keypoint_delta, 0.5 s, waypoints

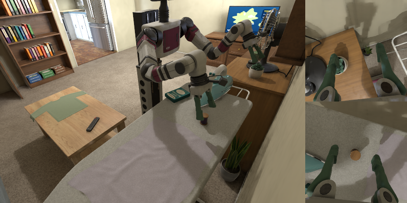R 193 418 525, 25 94 -23, -67 0 -74, 91. L 609 376 948, 40 78 -48, -73 -5 -68, 100. Camera 1367, -3 57 82, 100 6 0

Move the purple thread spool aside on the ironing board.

R499540500479499476523499524 L500500501
